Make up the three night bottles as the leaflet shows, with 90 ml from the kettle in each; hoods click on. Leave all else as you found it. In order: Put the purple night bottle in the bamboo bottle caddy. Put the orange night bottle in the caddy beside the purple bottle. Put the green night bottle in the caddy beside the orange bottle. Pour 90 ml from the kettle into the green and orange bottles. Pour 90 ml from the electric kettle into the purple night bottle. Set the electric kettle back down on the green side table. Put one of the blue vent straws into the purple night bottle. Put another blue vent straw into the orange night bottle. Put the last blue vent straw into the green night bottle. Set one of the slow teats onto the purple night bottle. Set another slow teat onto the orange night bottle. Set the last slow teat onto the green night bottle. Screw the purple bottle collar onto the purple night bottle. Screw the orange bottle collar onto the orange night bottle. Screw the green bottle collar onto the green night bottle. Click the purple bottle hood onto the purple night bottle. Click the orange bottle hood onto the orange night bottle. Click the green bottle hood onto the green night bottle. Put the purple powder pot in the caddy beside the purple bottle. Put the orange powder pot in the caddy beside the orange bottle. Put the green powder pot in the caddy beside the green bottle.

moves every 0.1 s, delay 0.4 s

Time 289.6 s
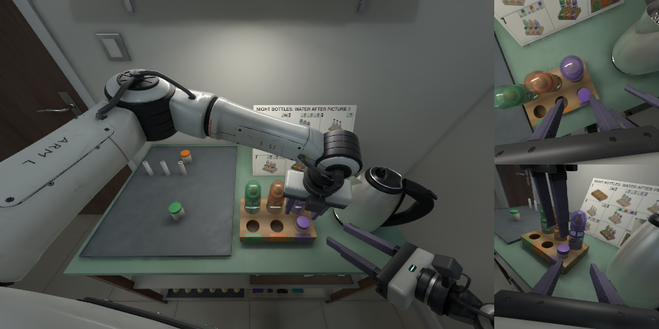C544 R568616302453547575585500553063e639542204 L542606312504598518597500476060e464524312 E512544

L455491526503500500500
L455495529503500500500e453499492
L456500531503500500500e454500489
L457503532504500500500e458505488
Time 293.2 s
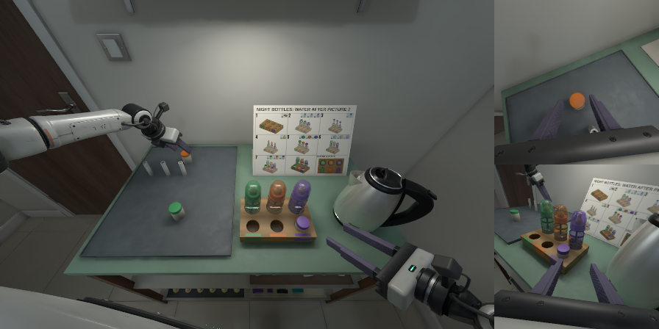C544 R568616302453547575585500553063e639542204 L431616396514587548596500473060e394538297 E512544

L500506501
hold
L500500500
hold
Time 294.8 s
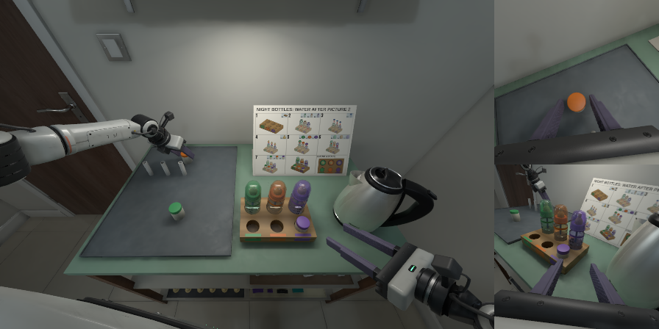C544 R568616302453547575585500553063e639542204 L432625398514587548596500473060e397542299 E512544

hold
hold
hold
hold
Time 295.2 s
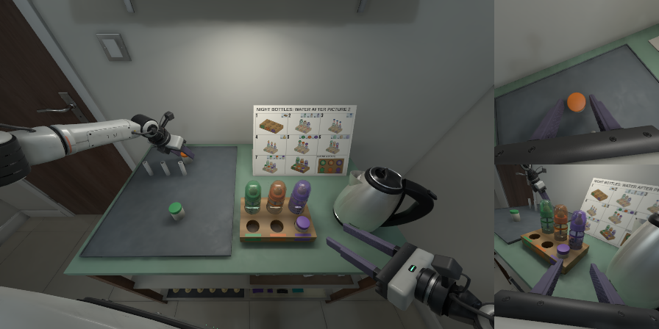C544 R568616302453547575585500553063e639542204 L432625398514587548596500473060e397542299 E512544

hold
L500499500
L502490499
L504480497
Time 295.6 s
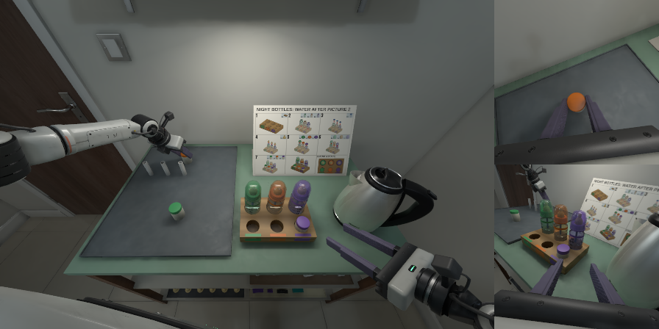C544 R568616302453547575585500553063e639542204 L432625398514587548596500473040e397542299 E512544

L512478489
L520482480
L528485471500501500500
L532487463e488489491
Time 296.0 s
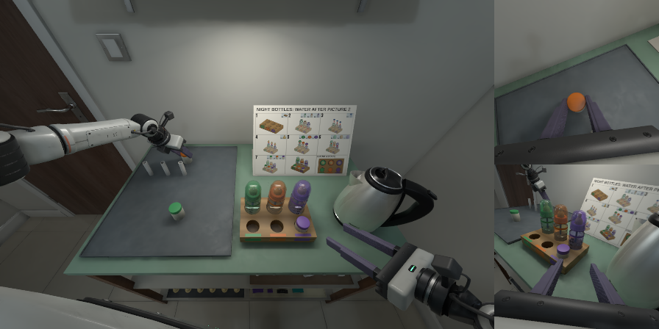C544 R568616302453547575585500553063e639542204 L432624397514587548596500473040e397541298 E512544

L533490459500502500500e491490491
L532492457499503500500
L530494455499503500500
L530496454499503500500
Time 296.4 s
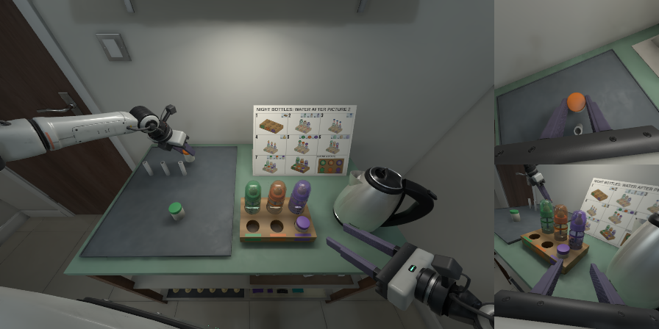C544 R568616302453547575585500553063e639542204 L440615389514586548596500473040e392537295 E512544

L529497454499503500500
L529498454499504500500
L530499454499504500500e503498503
L530500454500503499500e507498507
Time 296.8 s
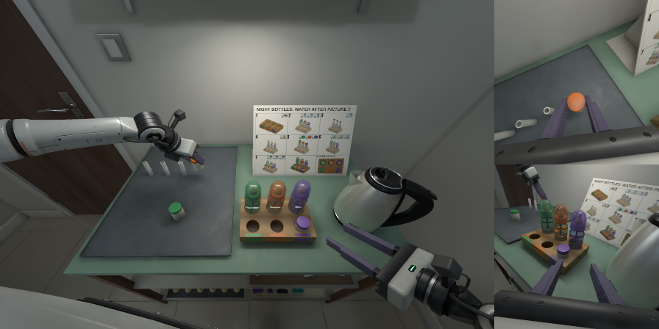C544 R568616302453547575585500553063e639542204 L455611370515586548595500470040e388534291 E512544

L531500455500503500500
L532501456499503500500
L535502458499503500500
L538502461499503500500e534502525
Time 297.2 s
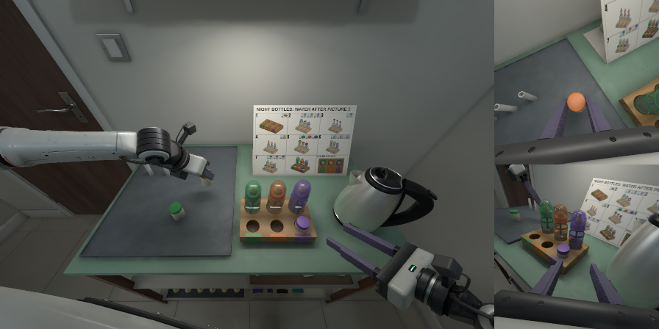C544 R568616302453547575585500553063e639541204 L468609350517587547594500465040e388533291 E512544

L541503465499503500500e543503528
L544503469500503500500e550506528
L547503474500504500500e556508524
L550504479500504500500e557508520
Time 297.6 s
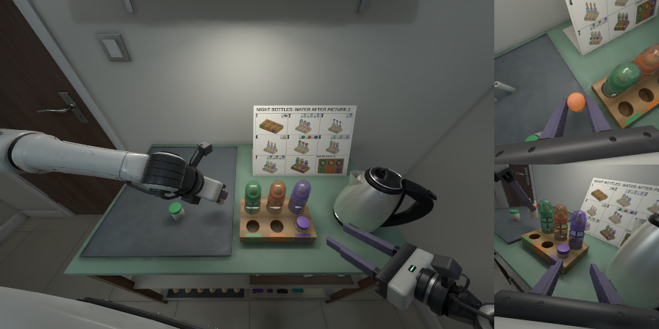C544 R568616302453547575585500553063e639542204 L482610330519586546592500461040e396535298 E512544

L550504485499503499500e555507513
L548504492499502499500
L543504498500502500500
L536504502
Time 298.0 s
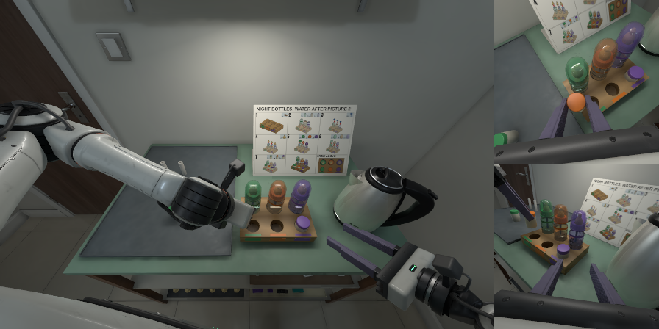C544 R568615302453547575585500553063e639541204 L502611316521587545590501456040e418537311 E512544

L521502503
hold
L500499501
hold
